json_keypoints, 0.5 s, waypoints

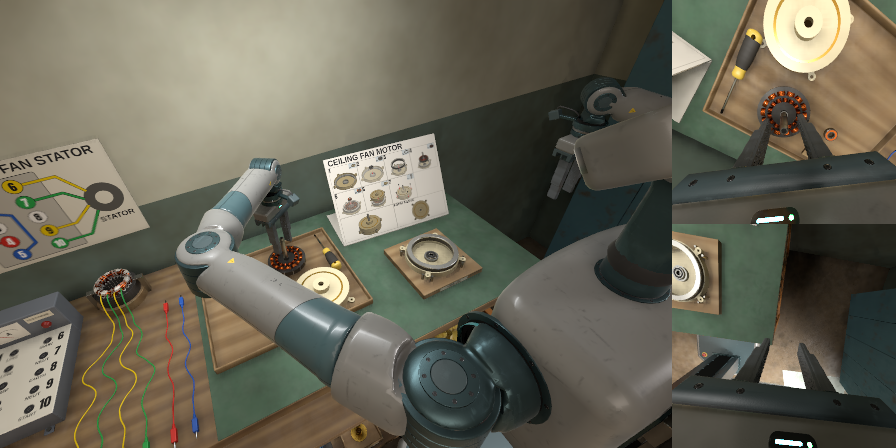R 398 -469 223, 0 0 -100, 0 -100 0, 52. L 735 270 99, 0 0 -100, -64 77 0, 50. Base. Camera -31 391 775, 72 -29 -63, -43 -90 -8
{"right": {"points": [398.1, -469.3, 342.8, 398.0, -433.4, 222.8, 398.0, -505.1, 222.8]}, "left": {"points": [734.6, 269.3, 218.9, 712.2, 296.8, 99.0, 756.8, 242.8, 98.8]}, "base": [0.0, 0.0, 0.000]}

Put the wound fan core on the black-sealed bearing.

{"right": {"points": [397.8, -469.7, 342.4, 397.6, -433.9, 222.4, 397.6, -505.5, 222.4]}, "left": {"points": [735.2, 270.0, 208.0, 725.3, 281.4, 88.0, 744.4, 258.3, 88.0]}, "base": [0.0, 0.1, 0.000]}
